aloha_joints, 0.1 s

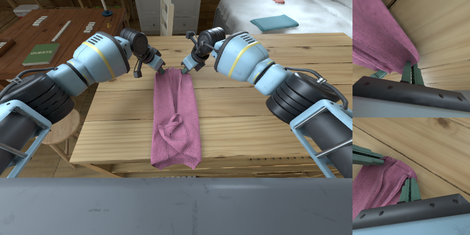R joints 103 10 -72 50 -106 61 -12, 724 -41 841, 34 37 -86, 73 -68 0, 3. L joints 104 15 -75 55 74 -60 -6, 724 72 839, 37 -34 -87, 68 73 0, 4. Torso joints 377. Base. Head 0 58. Camera 193 0 1264, 53 0 -85, 0 -100 0
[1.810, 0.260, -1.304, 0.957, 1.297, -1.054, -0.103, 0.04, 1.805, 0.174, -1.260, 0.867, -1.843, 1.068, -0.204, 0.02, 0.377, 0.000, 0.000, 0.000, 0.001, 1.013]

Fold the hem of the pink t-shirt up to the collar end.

[1.807, 0.253, -1.306, 0.944, 1.299, -1.054, -0.110, 0.01, 1.802, 0.168, -1.261, 0.853, -1.841, 1.068, -0.210, 0.00, 0.376, 0.000, 0.000, 0.000, 0.001, 1.012]
